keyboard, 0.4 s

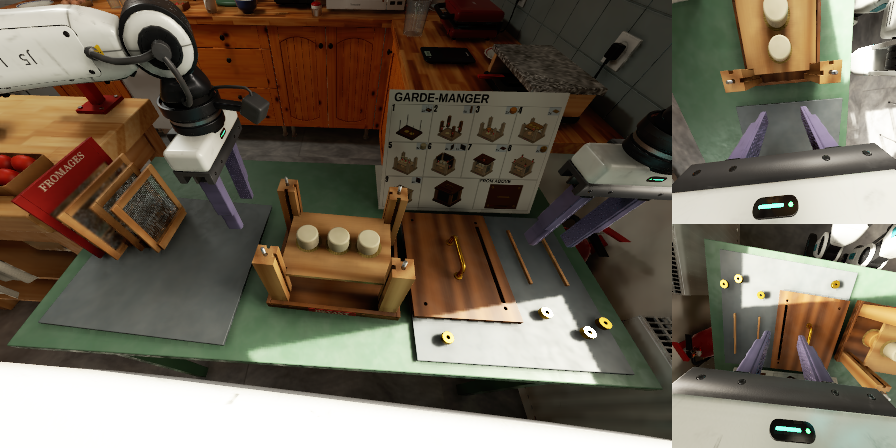R 362 345 236, -1 100 1, -100 -1 6, 50. L -176 344 302, 0 100 0, -5 0 -100, 62. Base. Head 6 53. Camera 543, 0 80 61, 100 0 0

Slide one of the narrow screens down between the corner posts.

L> a52 r6 w14 q14 x9
